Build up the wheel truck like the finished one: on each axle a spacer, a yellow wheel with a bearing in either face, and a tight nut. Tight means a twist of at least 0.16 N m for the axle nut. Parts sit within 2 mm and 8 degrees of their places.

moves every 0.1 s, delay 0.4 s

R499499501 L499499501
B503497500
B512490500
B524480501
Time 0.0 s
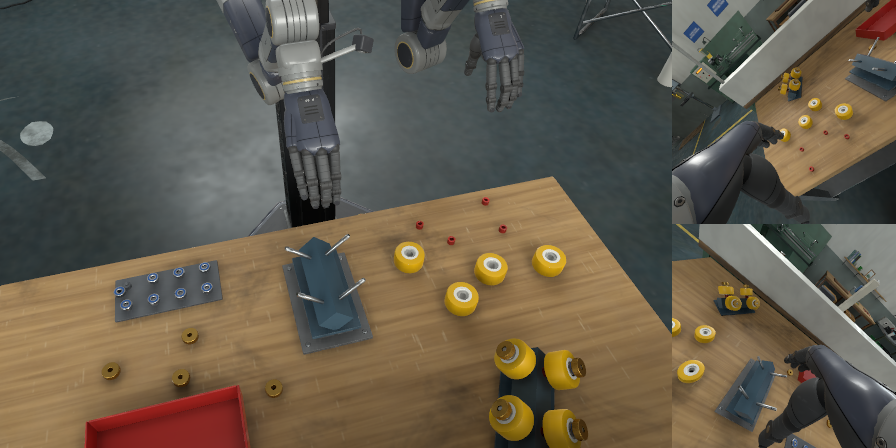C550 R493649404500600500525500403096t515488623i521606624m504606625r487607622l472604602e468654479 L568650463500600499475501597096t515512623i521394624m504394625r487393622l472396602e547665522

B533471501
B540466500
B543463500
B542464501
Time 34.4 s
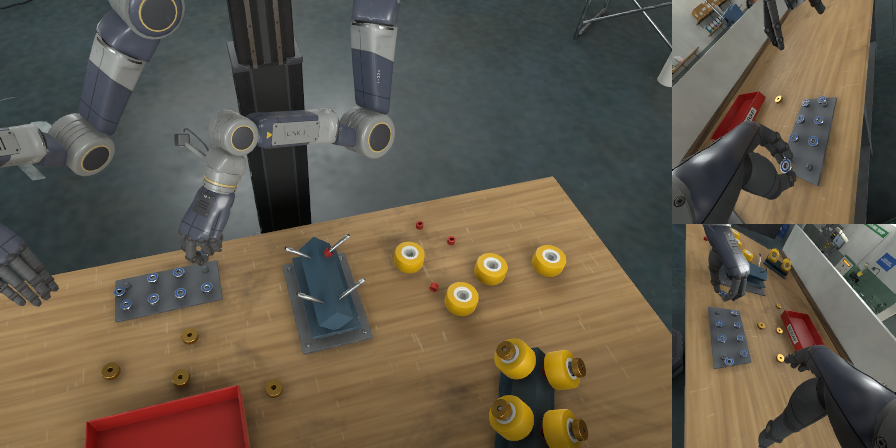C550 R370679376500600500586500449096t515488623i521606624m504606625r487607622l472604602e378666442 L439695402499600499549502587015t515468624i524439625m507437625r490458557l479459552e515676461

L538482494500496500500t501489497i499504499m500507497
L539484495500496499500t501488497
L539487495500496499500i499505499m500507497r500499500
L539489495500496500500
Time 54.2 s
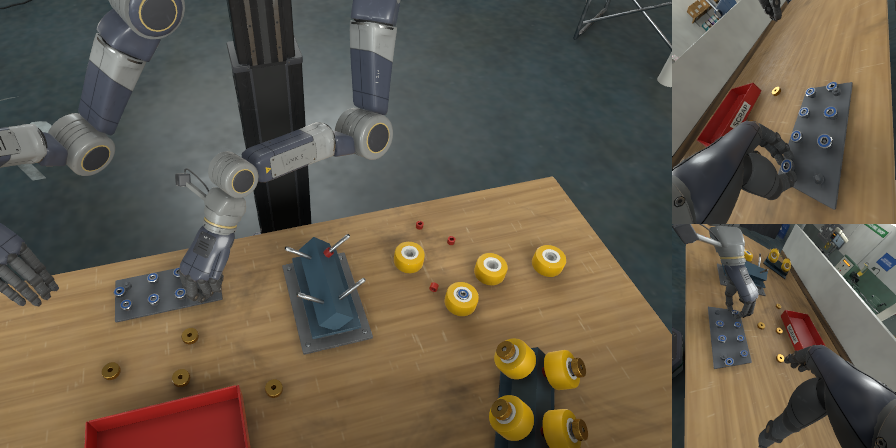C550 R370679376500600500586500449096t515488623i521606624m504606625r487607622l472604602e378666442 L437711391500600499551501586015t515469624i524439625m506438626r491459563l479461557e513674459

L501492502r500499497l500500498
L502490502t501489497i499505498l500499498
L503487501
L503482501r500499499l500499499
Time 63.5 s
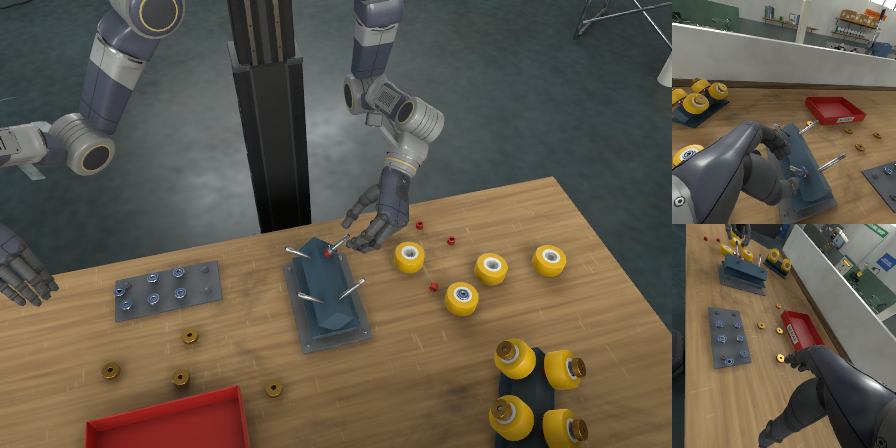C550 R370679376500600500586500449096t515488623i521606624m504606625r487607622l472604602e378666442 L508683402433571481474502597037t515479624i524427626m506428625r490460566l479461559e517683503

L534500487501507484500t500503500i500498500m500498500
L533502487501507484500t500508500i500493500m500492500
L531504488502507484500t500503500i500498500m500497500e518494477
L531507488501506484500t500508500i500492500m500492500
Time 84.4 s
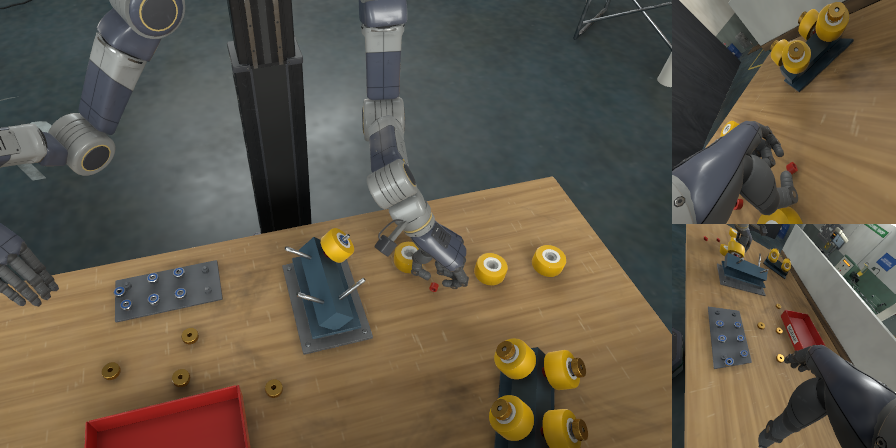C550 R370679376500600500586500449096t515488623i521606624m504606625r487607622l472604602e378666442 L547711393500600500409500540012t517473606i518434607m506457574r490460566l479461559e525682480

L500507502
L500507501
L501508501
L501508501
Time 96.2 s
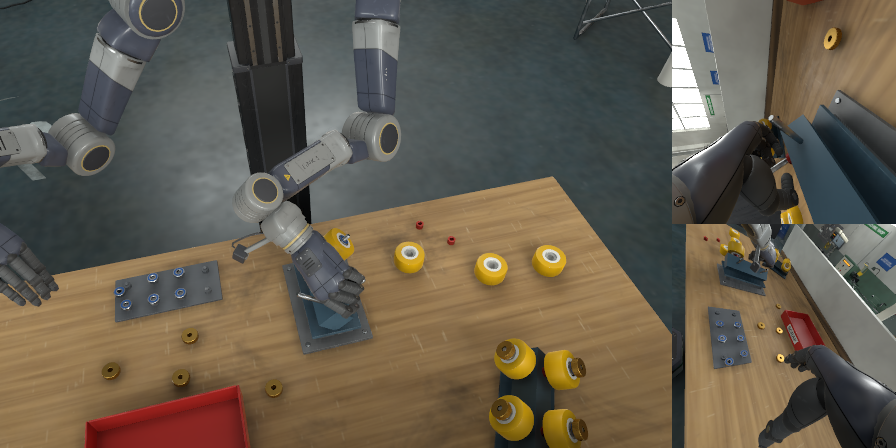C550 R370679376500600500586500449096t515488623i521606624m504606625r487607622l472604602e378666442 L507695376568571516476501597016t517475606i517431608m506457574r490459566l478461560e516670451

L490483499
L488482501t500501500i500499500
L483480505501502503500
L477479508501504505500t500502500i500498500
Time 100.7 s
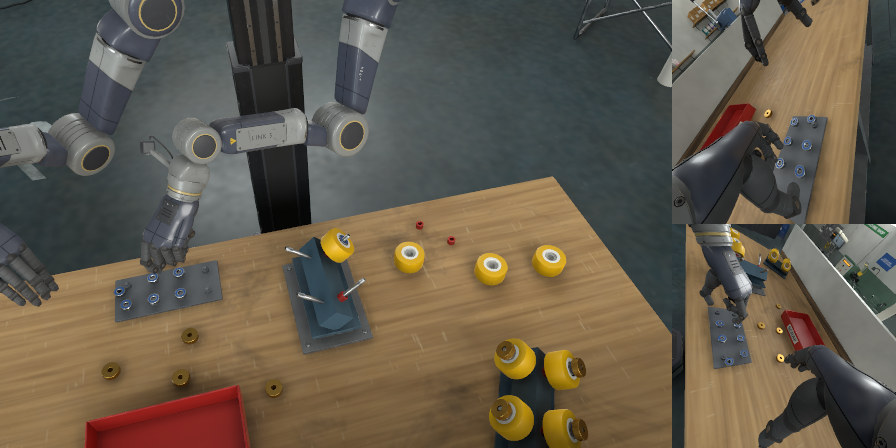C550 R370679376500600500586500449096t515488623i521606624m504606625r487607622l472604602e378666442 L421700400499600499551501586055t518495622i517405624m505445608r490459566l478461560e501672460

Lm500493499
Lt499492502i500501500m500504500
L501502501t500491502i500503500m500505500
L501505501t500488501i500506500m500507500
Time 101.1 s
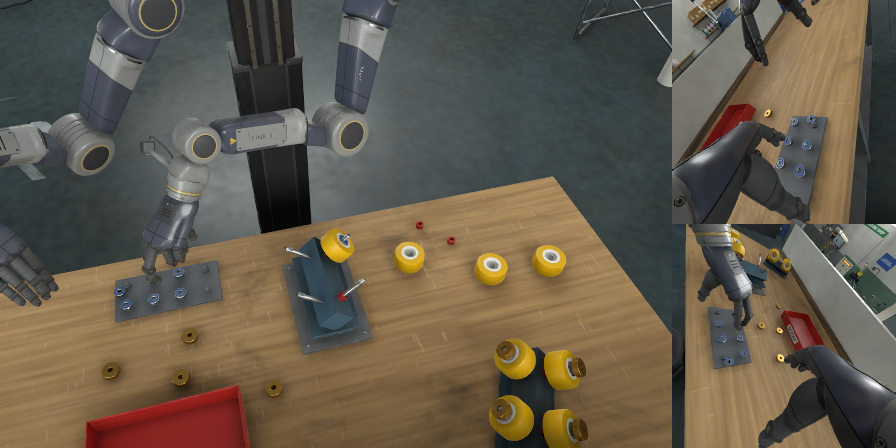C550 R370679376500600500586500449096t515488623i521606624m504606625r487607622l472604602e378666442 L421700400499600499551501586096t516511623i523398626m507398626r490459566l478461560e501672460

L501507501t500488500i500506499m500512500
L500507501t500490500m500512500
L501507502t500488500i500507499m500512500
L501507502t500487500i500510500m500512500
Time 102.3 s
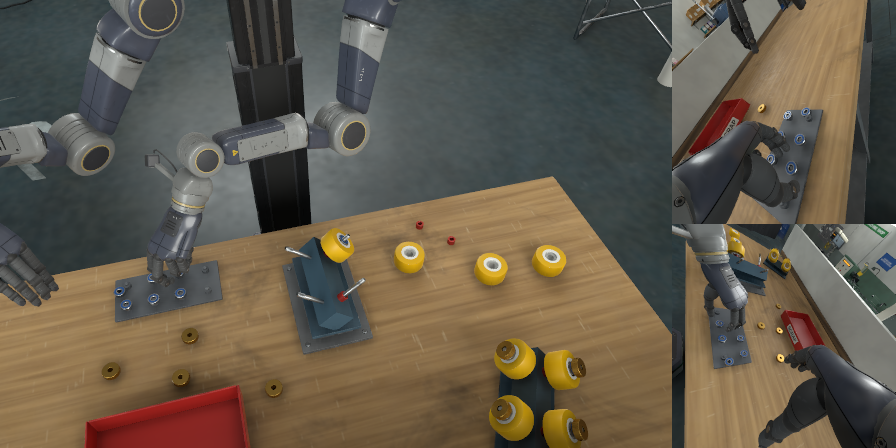C550 R370679376500600500586500449096t515488623i521606624m504606625r487607622l472604602e378666442 L421708400499600499551501586042t515482625i523424626m506425625r490459566l478461560e502673462

Lt500499500m500499500r500500501
hold
hold
Lt500501500
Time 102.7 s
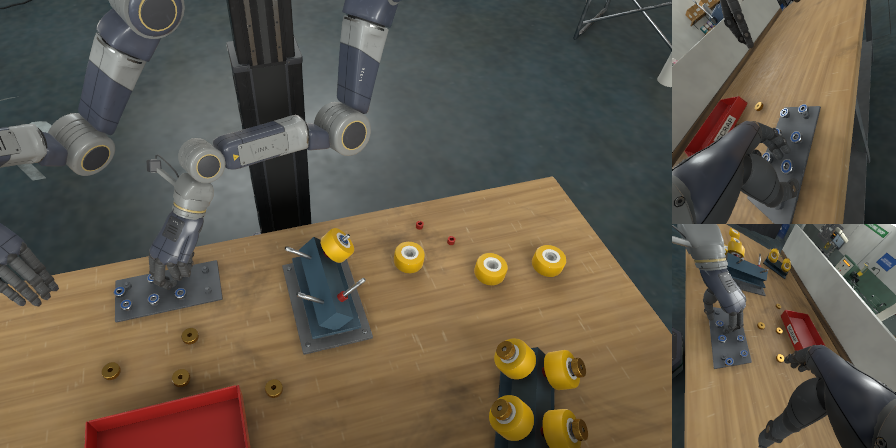C550 R370679376500600500586500449096t515488623i521606624m504606625r487607622l472604602e378666442 L421711400499600499551501586036t515478624i523427626m506428625r490460566l479461560e502674462

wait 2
Lt500499500i500501500
Lt500495499i500503499m500502499r500500499l500500499
Lt500499500i500501500m500500501r501500500l500500499
Lt500496500i500502500m500502500r500500499
Lt500493499i500504500m500503500r500500497l500500498
Lt500501500i500501500m500501500r499500500l500500501
Lt500497500i500502500m500503500r499500500l500499500
Lt500499501i500504500m500504500r500500502l500500501
Lm500505500
Lt500497500i500505500m500504500
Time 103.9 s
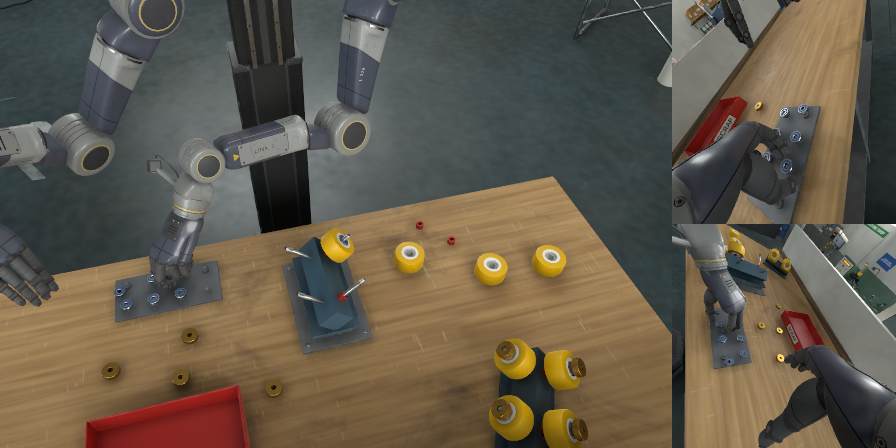C550 R370679376500600500586500449096t515488623i521606624m504606625r487607622l472604602e378666442 L421711400499600499551501586028t515473624i523431625m506430625r490460565l479461559e502674462

Lt500496500i500505500m500504500
Lt500496500m500505500
Li500505500
Lt500499500i500501500m500500499
Lt500495498i500502499m500501499r500500499
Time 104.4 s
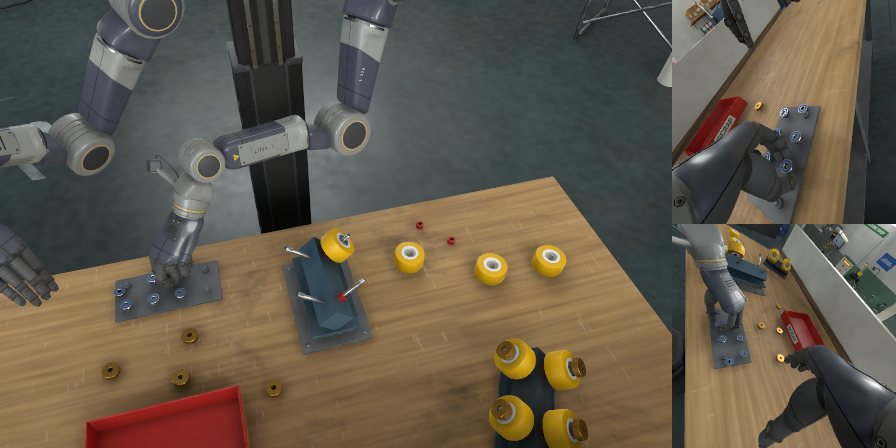C550 R370679376500600500586500449096t515488623i521606624m504606625r487607622l472604602e378666442 L421711400499600499551501586022t515471624i523435625m506434625r490460566l479461559e502674462

Lt501490497i499503498m500503498r500500497l501500497
Lt501492498m500503499
Lm500504499r500500497
Lr500500497l500500498
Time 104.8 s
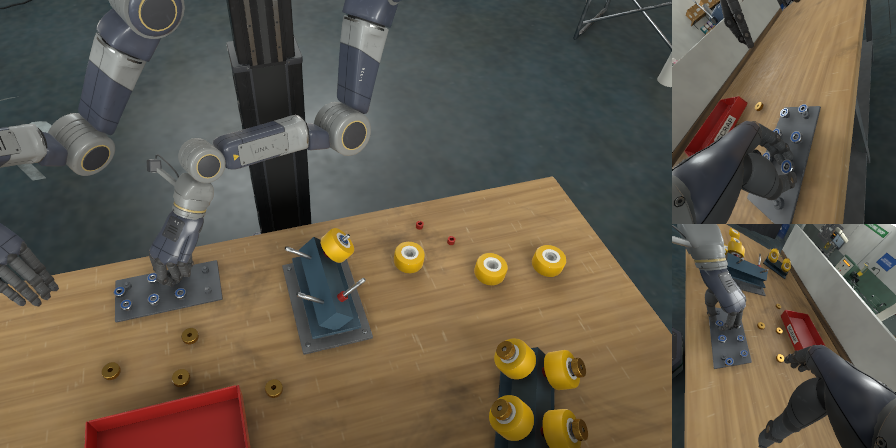C550 R370679376500600500586500449096t515488623i521606624m504606625r487607622l472604602e378666442 L421711400499600499551501586017t515470625i524439626m506437625r490460566l479461559e502674462

Ll500500498
Lm500503499r500500497l500499498
hold
Lt500493498r500499497l500499498
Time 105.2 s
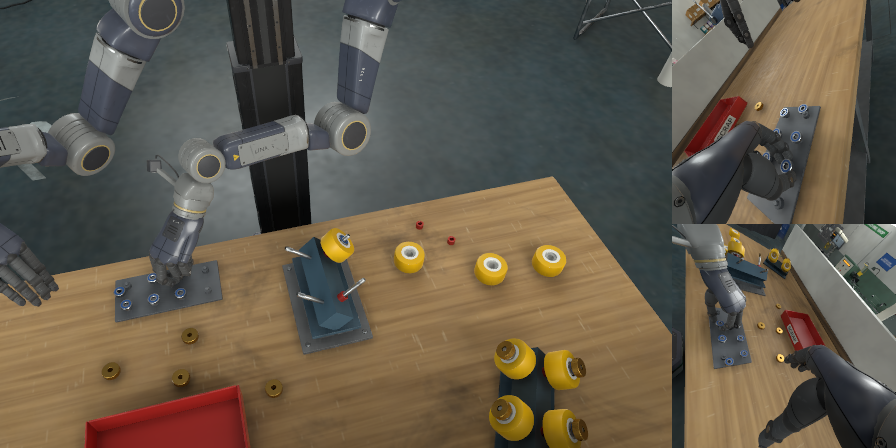C550 R370679376500600500586500449096t515488623i521606624m504606625r487607622l472604602e378666442 L421711400499600499551501586016t515468624i523439625m506437625r490460563l479461557e502674462

L501498501
L501495501
L501493501r500499499l500499498
L501492501
L501491501
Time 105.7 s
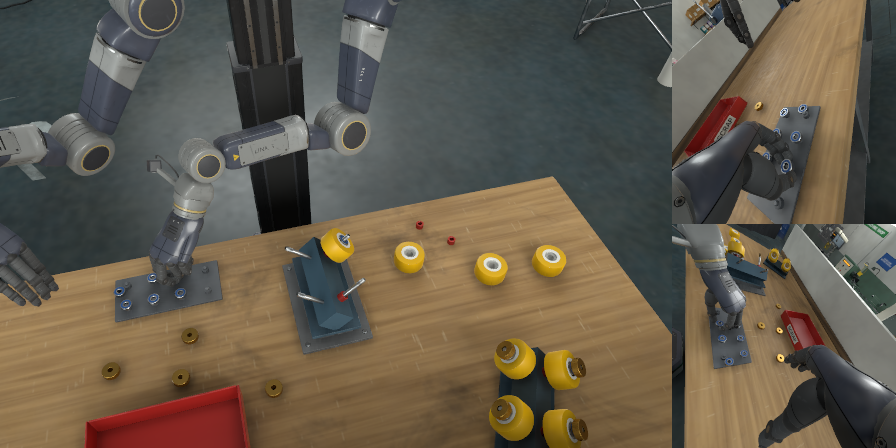C550 R370679376500600500586500449096t515488623i521606624m504606625r487607622l472604602e378666442 L421711400499600499551501586015t515468624i523439625m506437625r490459558l479460553e502674462

L501488501r500499499
L502483501
L503479501
L505477501
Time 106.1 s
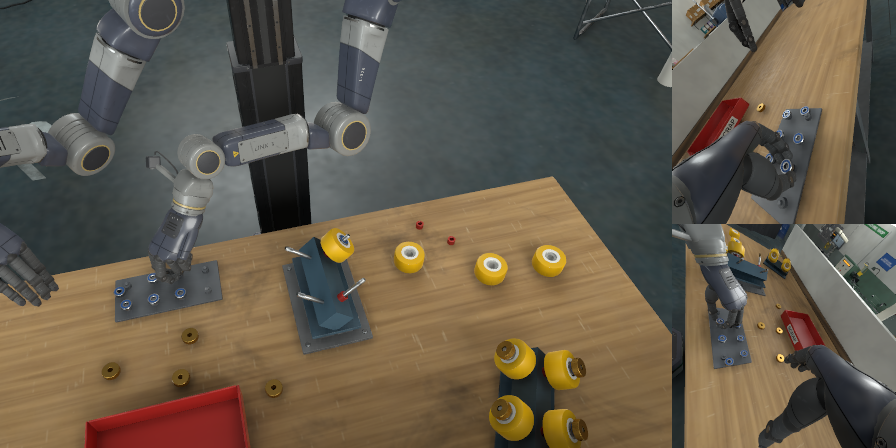C550 R370679376500600500586500449096t515488623i521606624m504606625r487607622l472604602e378666442 L421708400499600499551501586015t515468624i523439625m506437625r490458557l478459551e502674462

L508474501
L512471500500499501500
L518468498501497503500
L525468496501495505500
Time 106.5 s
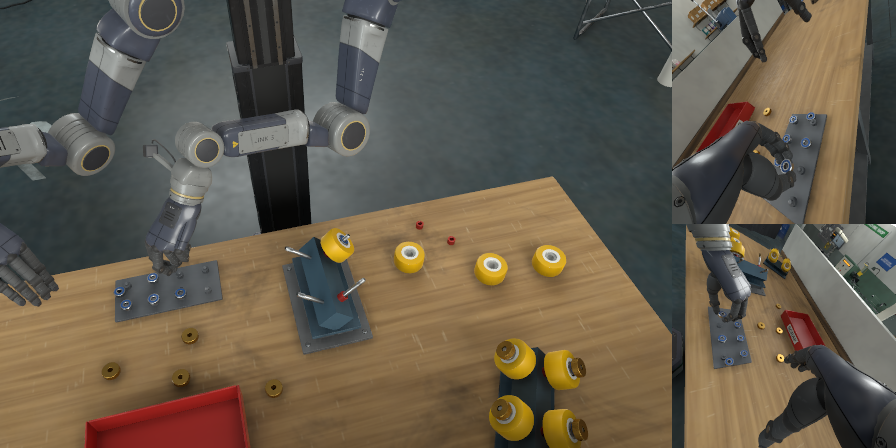C550 R370679376500600500586500449096t515488623i521606624m504606625r487607622l472604602e378666442 L422701400499600499551502586015t515468624i523439625m506437625r490458557l478459551e502673461

L530470496501494506500t501492498m500504499r499499499
L534473497501493507500t501491497i500504499m500505498
L537475496501492507500t501490497i500505499
L538477496502492508500
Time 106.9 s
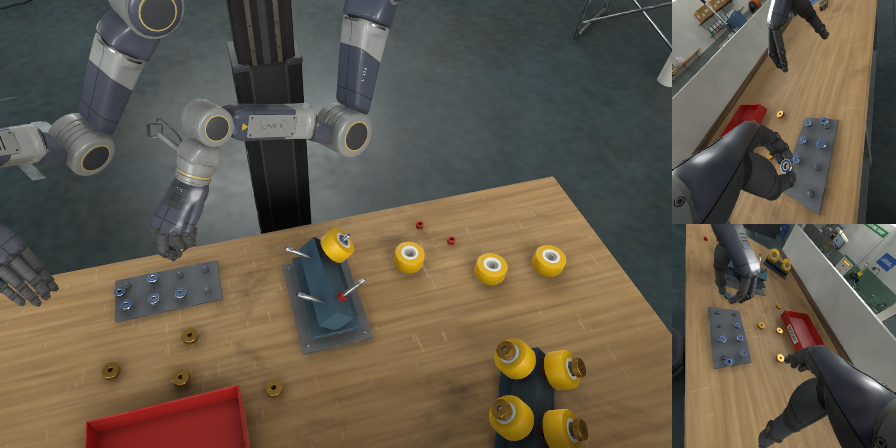C550 R370679376500600500586500449096t515488623i521606624m504606625r487607622l472604602e378666442 L430686398494600499547503588015t515468624i523439625m506437625r490458557l478459551e504673459

L539479495502492508500
L541482494501492508500
L543484493501492508500
L543486493502492509500
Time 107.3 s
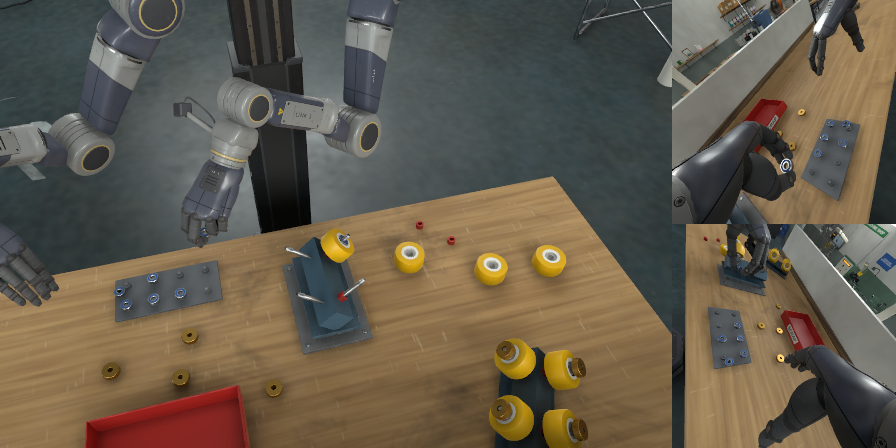C550 R370679376500600500586500449096t515488623i521606624m504606625r487607622l472604602e378666442 L445675396483598500536506593015t515468624i524439625m507437625r490457556l478458551e509675462

L543490494502491509500
L542493494501491509500
L543494494501491509500
L544496494501491509500
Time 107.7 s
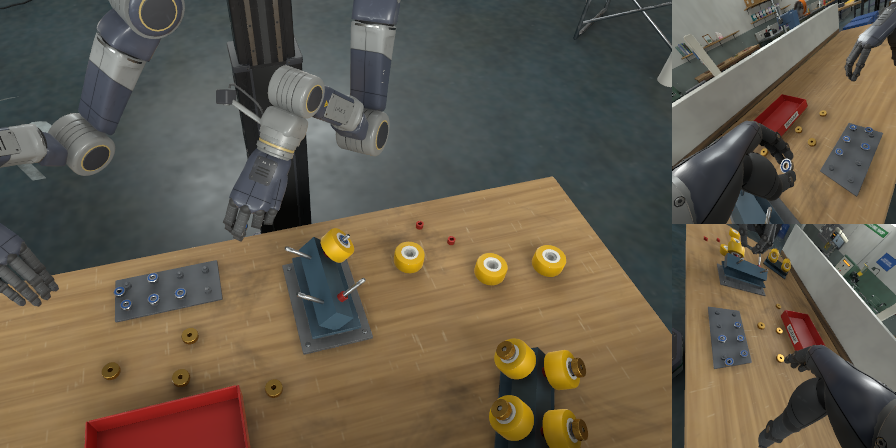C550 R370679376500600500586500449096t515488623i521606624m504606625r487607622l472604602e378666442 L464667393470595499523508597015t515468624i524439625m507437625r490457556l478458551e514677464

L544498495502491510500
L543501495502490510500
L543504494501490510500
L542506493501490510500
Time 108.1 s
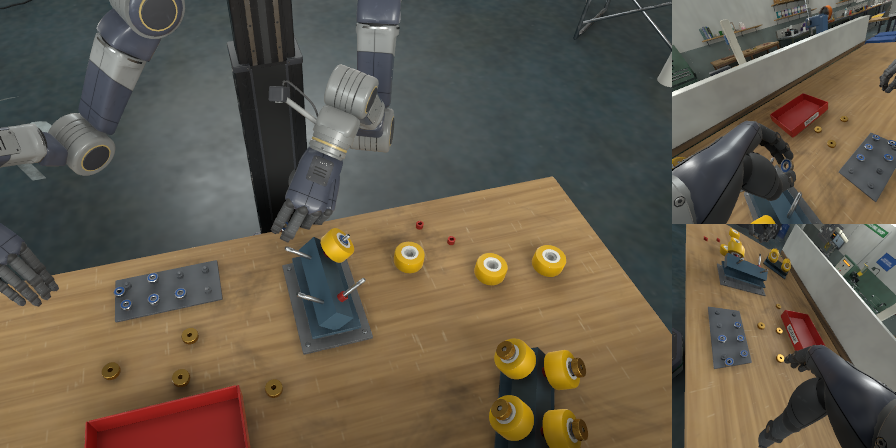C550 R370679376500600500586500449096t515488623i521606624m504606625r487607622l472604602e378666442 L482665390457590495508509599015t515468624i524439625m507437625r490457556l478458551e518679469

L540509492502490510500
L537512492502490510500t502490498
L534515493501491509500
L527518494501493507500
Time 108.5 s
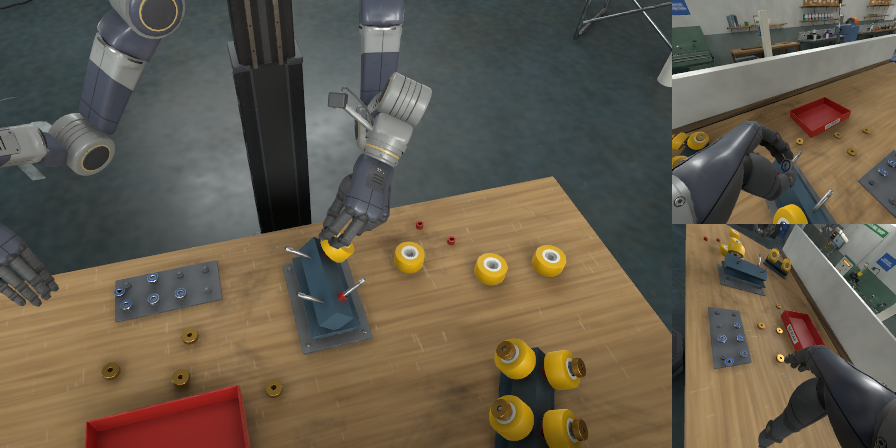C550 R370679376500600500586500449096t515488623i521606624m504606625r487607622l472604602e378666442 L501666386444582490491506599015t515468624i524439625m507437625r490457556l478458551e521680473

L517520494500495505500
L508520494500496503500
L501517496
L497513498
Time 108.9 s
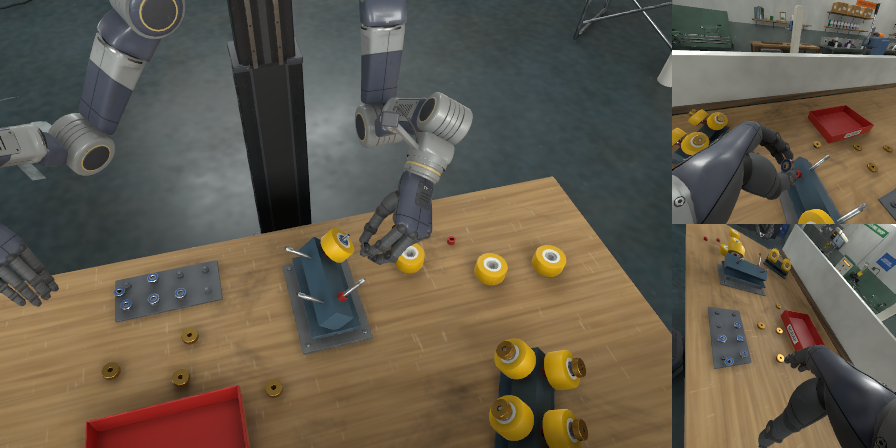C550 R370679376500600500586500449096t515488623i521606624m504606625r487607622l472604602e378666442 L515672382435574484478501597014t516468624i524439625m507437625r490457556l478458551e522681475

L496510499
L496507499
L496504499
L496504499
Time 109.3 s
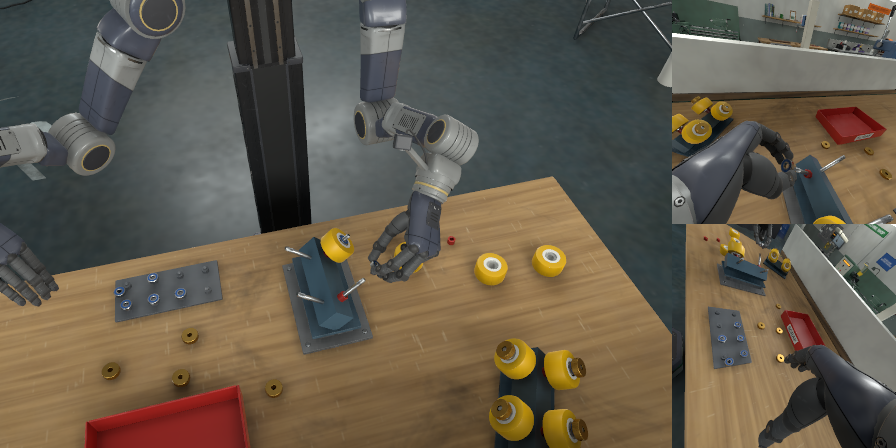C550 R370679376500600500586500449096t515488623i521606624m504606625r487607622l472604602e378666442 L516679380433572482474501597014t516468624i524439625m507437625r490457556l478458551e522682478

L496504499
L497502500
hold
L500500501
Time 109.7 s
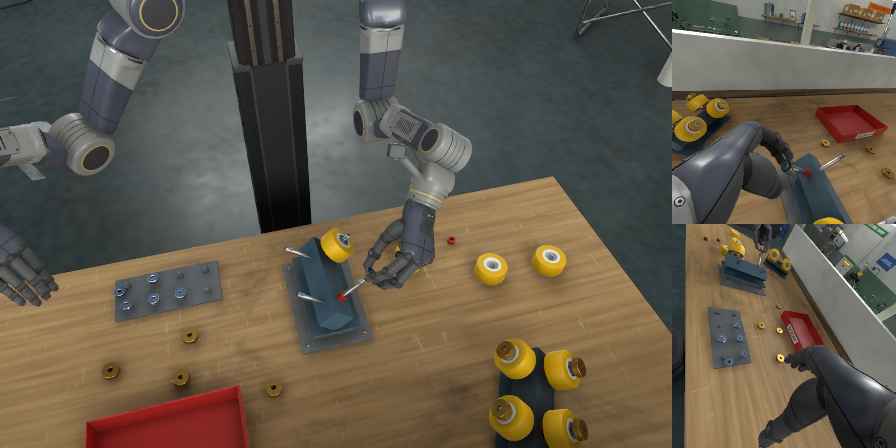C550 R370679376500600500586500449096t515488623i521606624m504606625r487607622l472604602e378666442 L514683379434573482474501597014t516468624i524439625m507437625r490457556l478458551e521682480

hold
hold
L501499501
hold
hold
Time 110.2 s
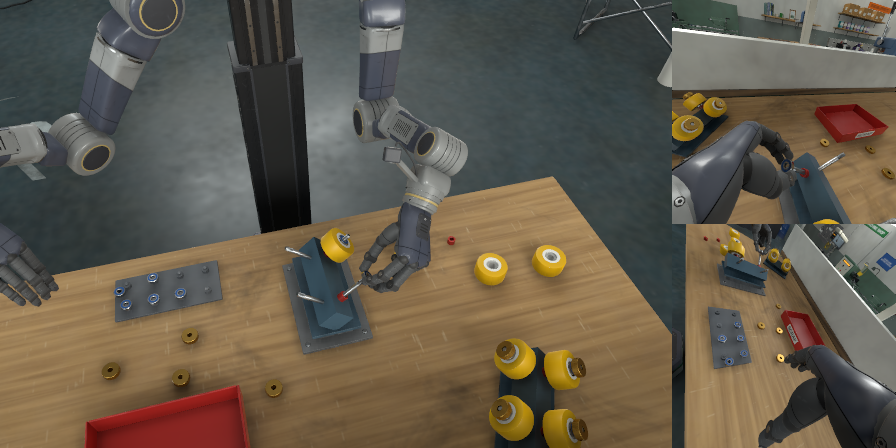C550 R370679376500600500586500449096t515488623i521606624m504606625r487607622l472604602e378666442 L513684378434573482474501597014t516468624i524439625m507437625r490457556l478458551e521682480

L501500501
L500502501
L500503501
L499503501
L498502501
L498502502
L498503501
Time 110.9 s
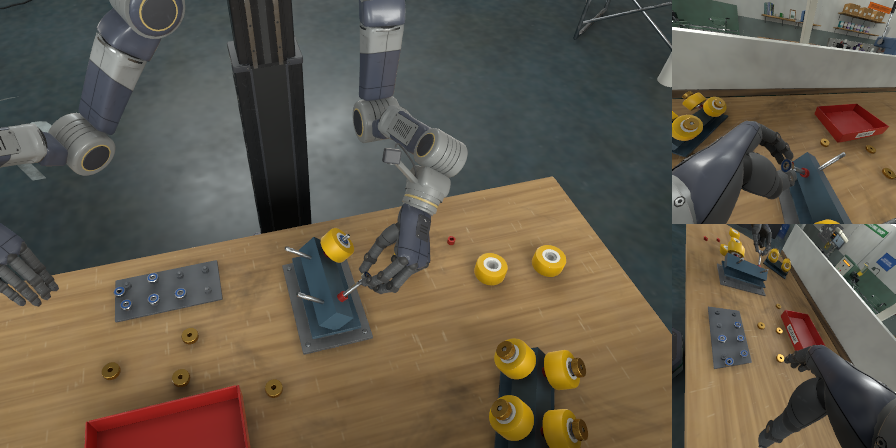C550 R370679376500600500586500449096t515488623i521606624m504606625r487607622l472604602e378666442 L513685378434573482474501597014t516468624i524439625m507437625r490457556l478458551e521682480

L497504500
L496505500
L495505500t500492498i499504499
L493507499t500494498i499503499m500503499
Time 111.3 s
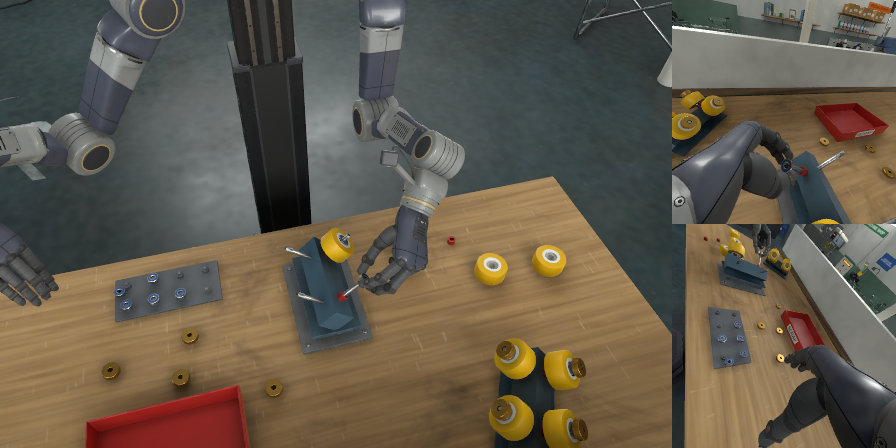C550 R370679376500600500586500449096t515488623i521606624m504606625r487607622l472604602e378666442 L511686378434573482474501597014t516468624i524439625m507437625r490457556l478458551e521682481

L491508499
L491507499
L491507499
L493506500
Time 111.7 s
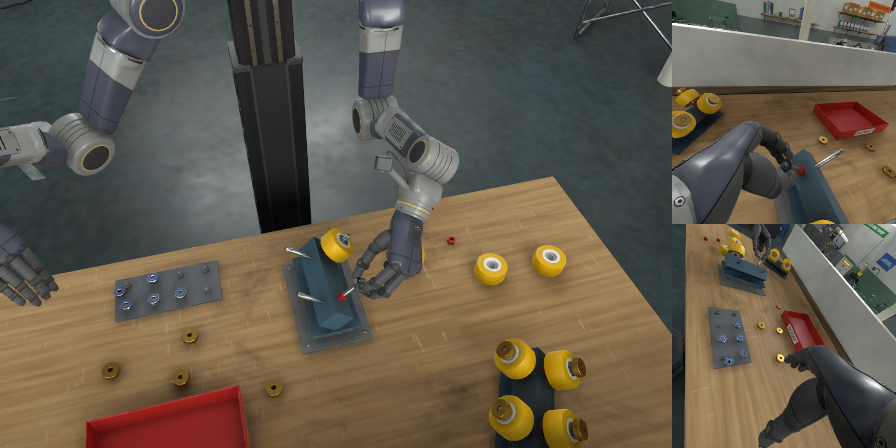C550 R370679376500600500586500449096t515488623i521606624m504606625r487607622l472604602e378666442 L509689377434573482474501597015t516468624i524439625m507437625r490457556l478458551e521683482

L495504500
Lt501492498m499504498
Li499504499
Lm500505498
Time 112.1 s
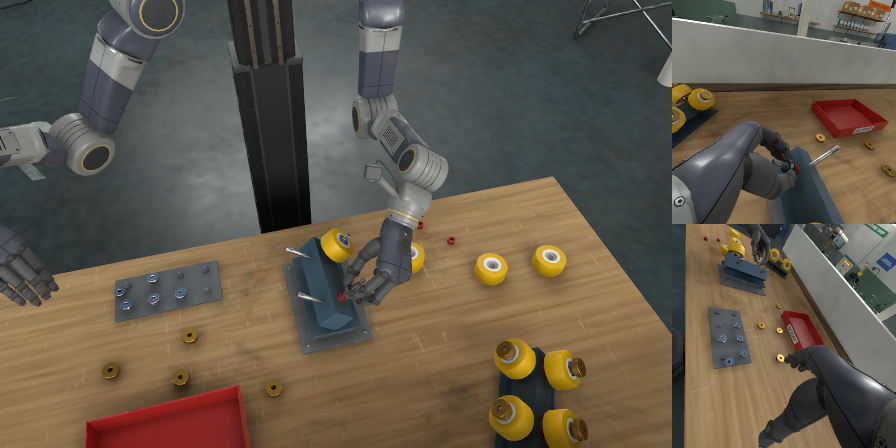C550 R370679376500600500586500449096t515488623i521606624m504606625r487607622l472604602e378666442 L505692376434573482474501597015t515468624i524439625m507437625r490457556l478458551e520683483

hold
Lt501491498
L500500501t501490497
Li499505499
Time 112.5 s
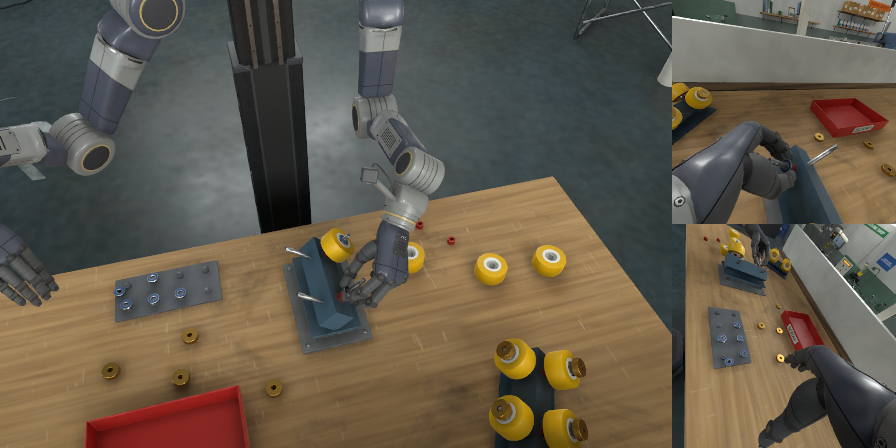C550 R370679376500600500586500449096t515488623i521606624m504606625r487607622l472604602e378666442 L504693376434573482474501597015t515468624i524439625m506437625r490457556l478458551e520683483

Lt502490497
Lt501493498i499504499m500504499
Lt500498499i500501499m500501499
Lt500501500i500499500m500499500
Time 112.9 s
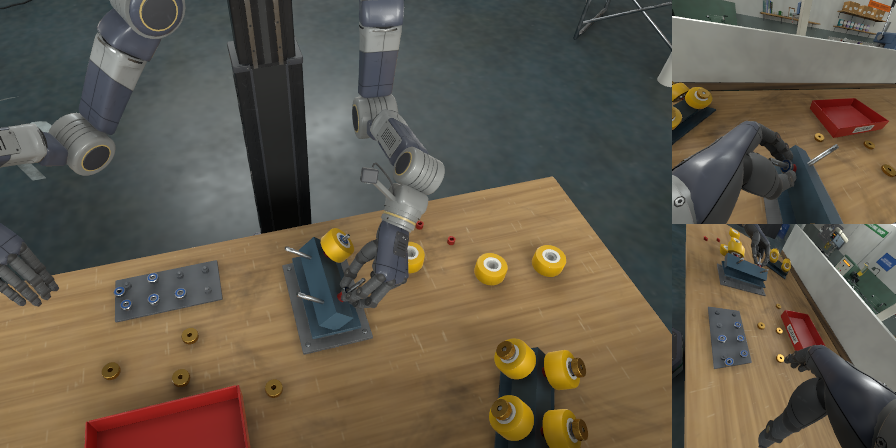C550 R370679376500600500586500449096t515488623i521606624m504606625r487607622l472604602e378666442 L504693376434573482474501597015t515468624i524439625m506437625r490457556l478458551e520683483

Lt500502500i500498500m500498500
Lt500503500i500496500m500497500
Lt500504500i500495500m500496500
Lt500507500i500493500m500494500r500502503l500500503
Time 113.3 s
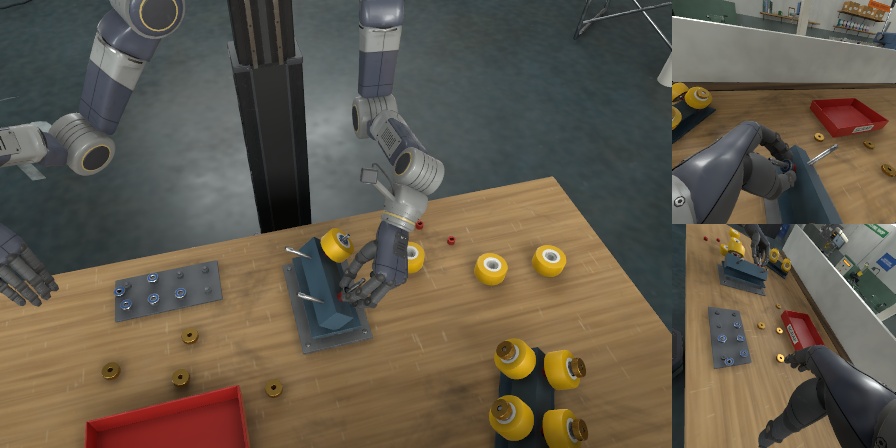C550 R370679376500600500586500449096t515488623i521606624m504606625r487607622l472604602e378666442 L504693376434573482474501597016t515469624i524439625m507436625r490457556l478458551e520683483

Lm500496500r501503504l500501503
Lr500502506l501502506
Ll500501504
Lr500500502l500500503
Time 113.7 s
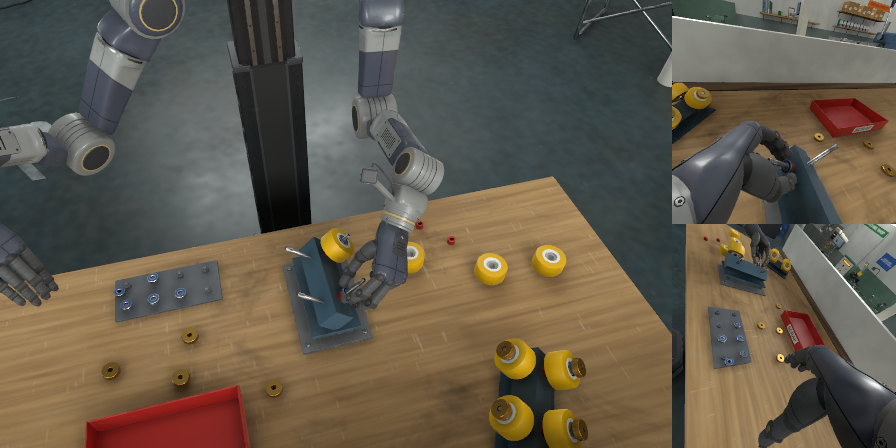C550 R370679376500600500586500449096t515488623i521606624m504606625r487607622l472604602e378666442 L504693376434573482474501597026t515473624i524433625m507432625r490457557l478459551e520683483

Lr500500502l500500502
Lr500500502
Lr500500502
Lr500500502l501500501
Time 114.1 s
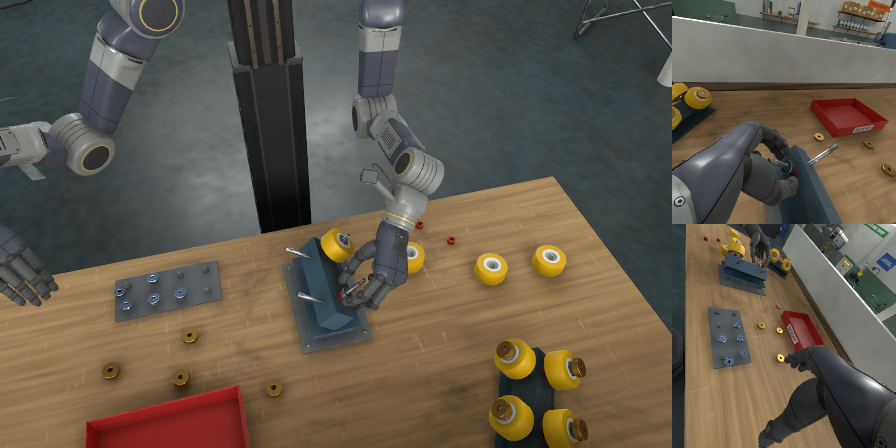C550 R370679376500600500586500449096t515488623i521606624m504606625r487607622l472604602e378666442 L504693376434573482474501597032t515477624i524430625m507430625r490460563l478460557e520683483

L502499502r500500502
L505496503
L508492503l500501501
L512488504
L516485505
L518481505
L516477505500501500500i500499500
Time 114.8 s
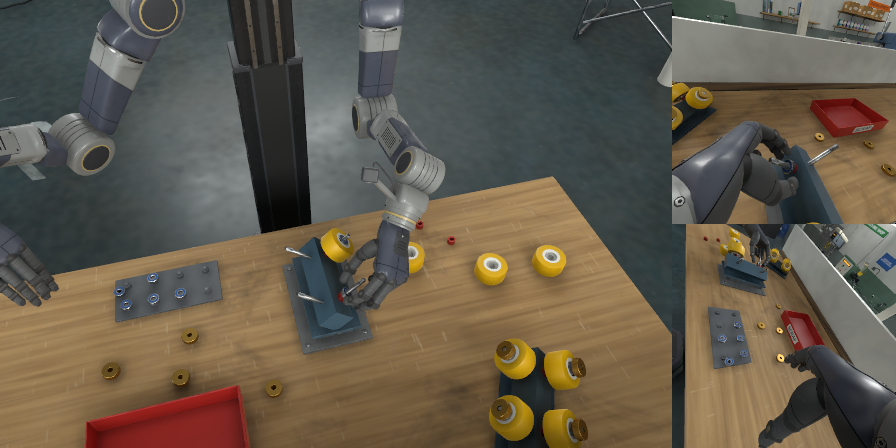C550 R370679376500600500586500449096t515488623i521606624m504606625r487607622l472604602e378666442 L505692377434573482474501597032t515477624i524430625m507430625r490460566l479460559e520683483

L506474506499503497500
L493471506499506494500
L478473506499509492500
L467477507498511489500t500501500m500499500
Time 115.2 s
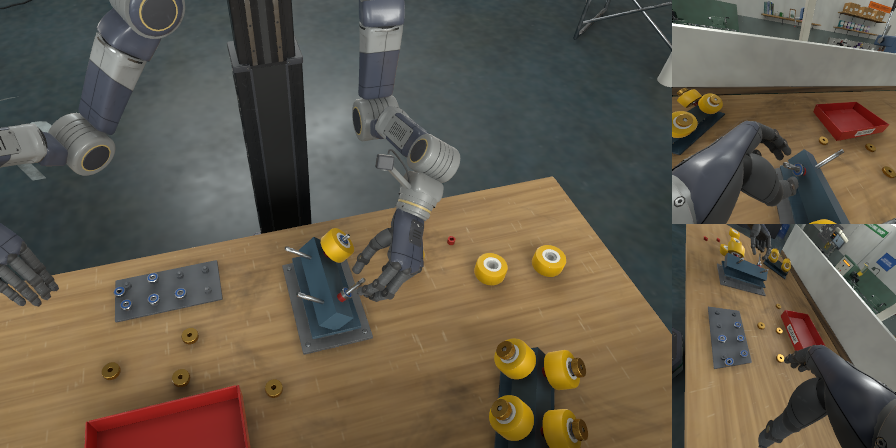C550 R370679376500600500586500449096t515488623i521606624m504606625r487607622l472604602e378666442 L511686378434573482474501597032t515477624i524430625m507429625r490460566l479461560e521682481

L459483507498512488500
L454487506499512488500
L453490506498512488500
L452493507498512488500i500499500
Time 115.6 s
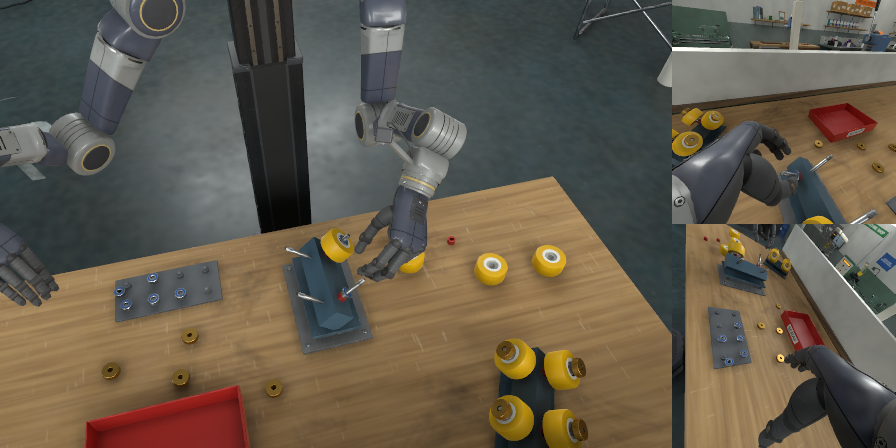C550 R370679376500600500586500449096t515488623i521606624m504606625r487607622l472604602e378666442 L507673381440579487485505599033t515477624i524429625m507429625r490460566l479461560e522681474

L450496506498511488500
L449498504498511489500
L449501503498511489500
L450505503498511489500t500501500m500499500
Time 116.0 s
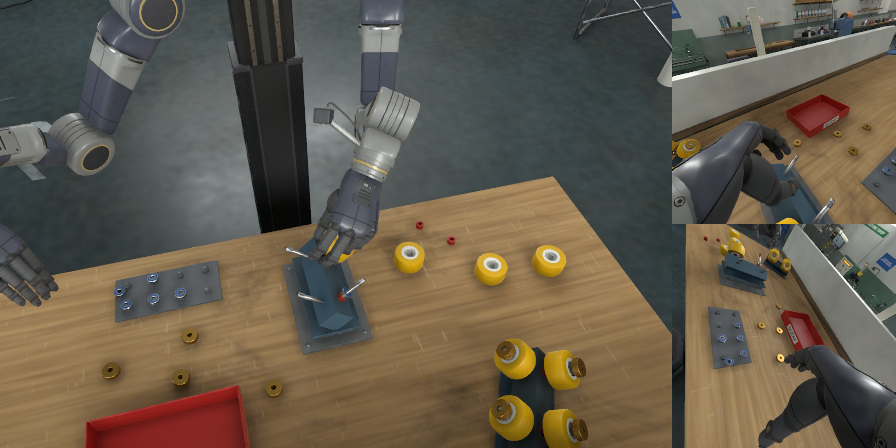C550 R370679376500600500586500449096t515488623i521606624m504606625r487607622l472604602e378666442 L487668383454589495504508600034t515478624i524429625m507429625r490460566l479461560e519678467

L452509504498511490500
L453513505498510490500
L455517506498509490500
L457522506498509491500
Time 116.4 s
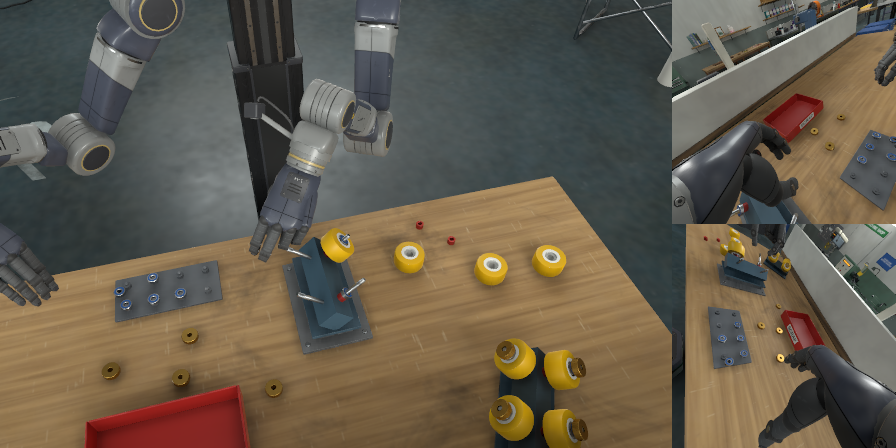C550 R370679376500600500586500449096t515488623i521606624m504606625r487607622l472604602e378666442 L464669385471596499523508597034t515478624i524428625m507429625r490460566l479461560e513674459

L461527505499509492500
L465531503499508492500
L470534503498507494500
L477535504498505496500
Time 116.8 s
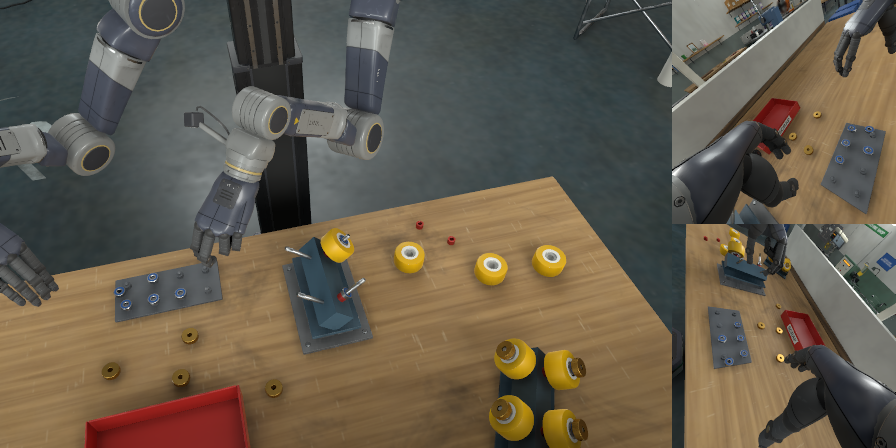C550 R370679376500600500586500449096t515488623i521606624m504606625r487607622l472604602e378666442 L444676386487599500539505592036t514478624i524428625m507428625r490460566l479461560e506670455

L485533503499503498500
L492531501
L497527501
L499522501
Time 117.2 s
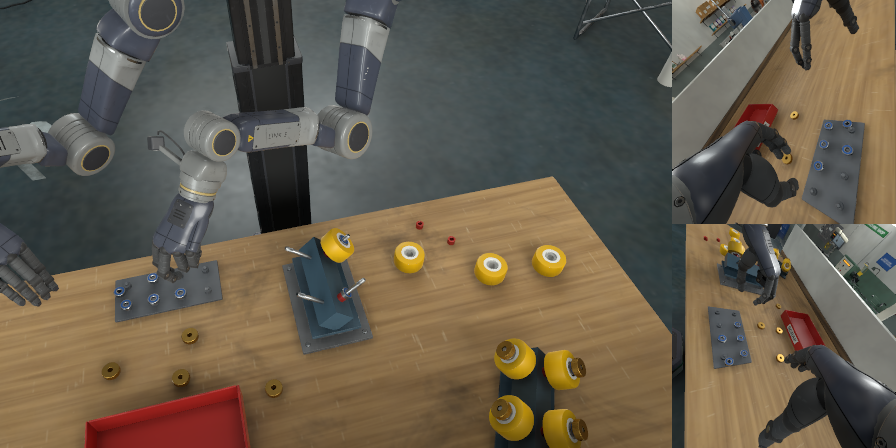C550 R370679376500600500586500449096t515488623i521606624m504606625r487607622l472604602e378666442 L430688387497600500549502587036t514478624i524428625m507428625r490460566l479461560e502669454

L499516501
L499511501
L500508501
L500507501
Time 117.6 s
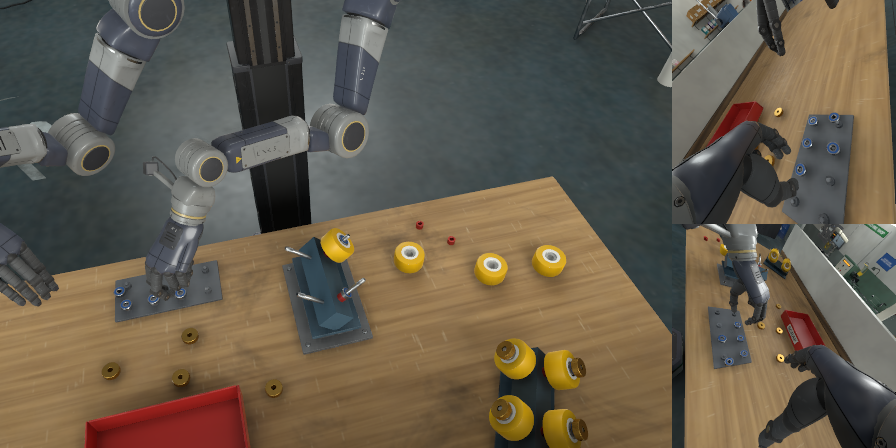C550 R370679376500600500586500449096t515488623i521606624m504606625r487607622l472604602e378666442 L425702387500600499551501586036t514478624i524428625m507428625r490460566l479461560e501670456

L500506501
L500506502
hold
hold
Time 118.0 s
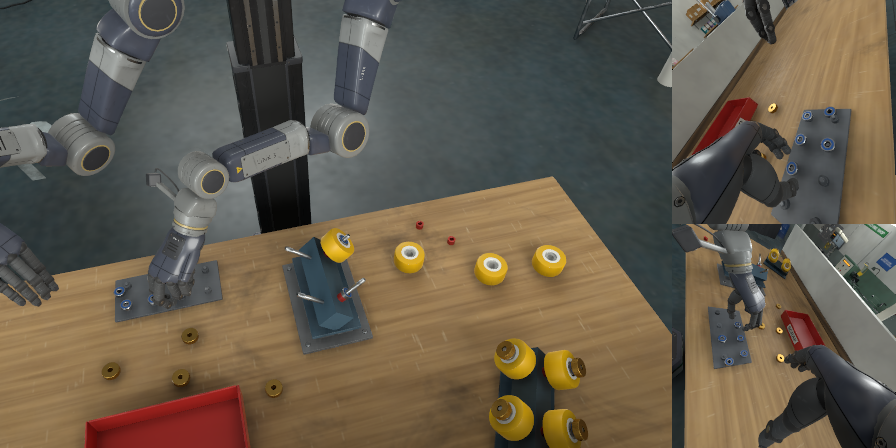C550 R370679376500600500586500449096t515488623i521606624m504606625r487607622l472604602e378666442 L425709387499600499551501586036t514478624i524428625m507428625r490460566l479461560e501670457

L501499501
hold
hold
hold
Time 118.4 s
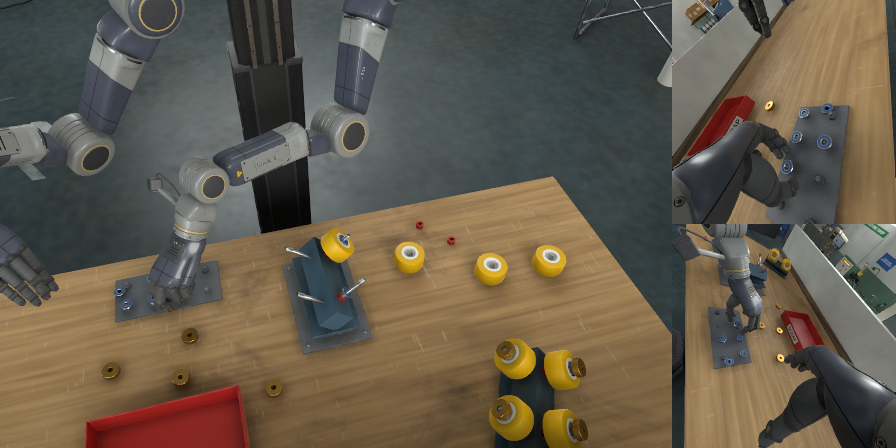C550 R370679376500600500586500449096t515488623i521606624m504606625r487607622l472604602e378666442 L424711388499600499551501586036t514478624i524428625m507428625r490460566l479461560e501671457

hold
Lt501498500i500501500
L500500502t501494499i500503499m500502499r500500499l500500499
Lt501499500i500501500m499500500r501500500l501500500
Lt500496500i500502500m500502500r500500499l500500499
Lt500493499i500504500m500504500r500500497l501500497
Lt500501500i500501500m500500501r500500501l500499500
Lt500497500i500502500m500502500r499500500l500499500
Lt500499501i500504500m500504500r500500502l500500502
Lt500498501m500505500
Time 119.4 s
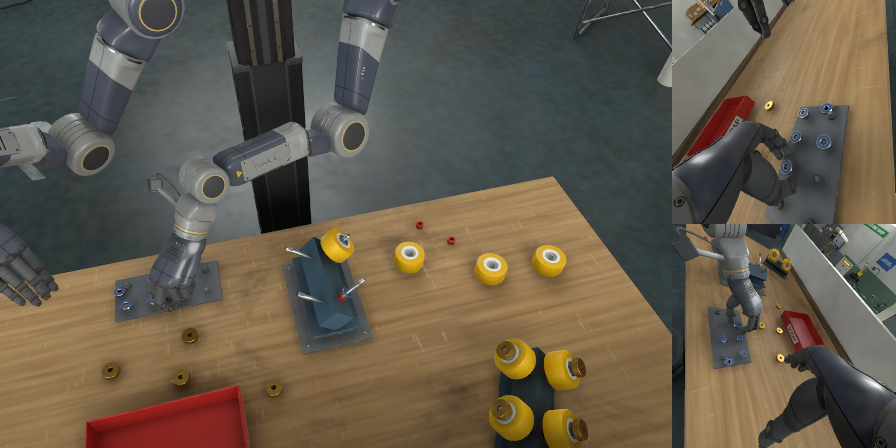C550 R370679376500600500586500449096t515488623i521606624m504606625r487607622l472604602e378666442 L424711388499600499551501586030t515475624i524430625m506429625r490460565l479461559e501671457

Lt500497500i500504500m500504500
Lt500496500i500504500m500504500
Li500504500m500505500
Lt500499500i500504500
